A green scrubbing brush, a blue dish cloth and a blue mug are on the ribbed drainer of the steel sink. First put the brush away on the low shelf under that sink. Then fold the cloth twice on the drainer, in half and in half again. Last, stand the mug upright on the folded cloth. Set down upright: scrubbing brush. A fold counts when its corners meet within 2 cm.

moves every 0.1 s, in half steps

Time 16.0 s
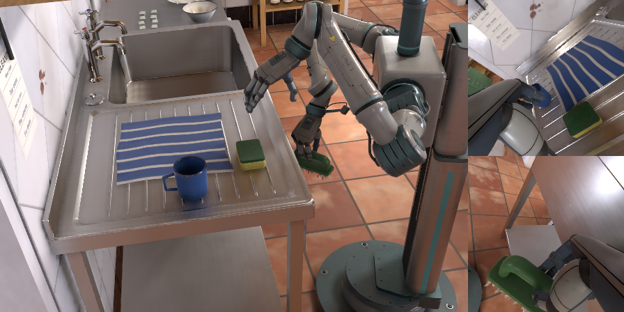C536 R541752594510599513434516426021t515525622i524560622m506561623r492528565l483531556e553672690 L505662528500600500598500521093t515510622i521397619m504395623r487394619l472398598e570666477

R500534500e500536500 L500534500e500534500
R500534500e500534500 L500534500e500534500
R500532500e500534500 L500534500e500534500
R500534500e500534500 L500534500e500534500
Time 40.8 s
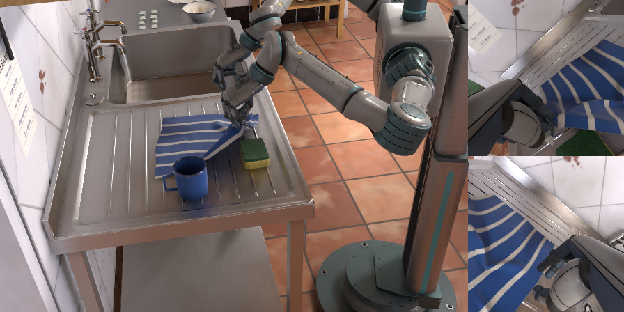C536 R480684585498600496400498491022t515529622i525566623m506566623r492531577l482532569e549623665 L484677532501600500599499514000t516457622i523444621m506449624r492471564l483469556e570650475

R532548473500508498500t500496500i499503500l500501502
R538546475498508496500i499501500
R542540479498508498500
R538532481500506498500
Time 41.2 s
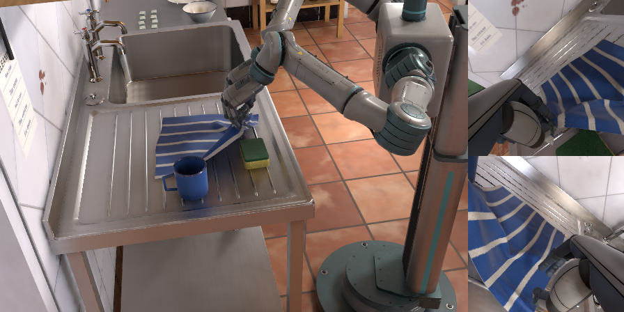C536 R488693580500600495400499497026t515527622i524568623m506568623r492531578l482532570e548624662 L484677532501600500599499514000t516457622i523444621m506449624r492471564l483469556e570650475

R534528483500504498500
R526520488498504498500
R516514494
R508506498
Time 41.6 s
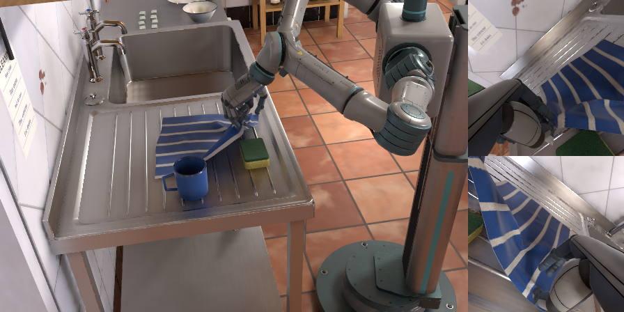C536 R493697578500600494400500500026t515527622i524568623m506568623r492531578l482532570e548624660 L484677532501600501599499514000t516457622i523444621m506449624r492471564l483469556e570650475

hold
hold
R500502500
R498512500
R498526502
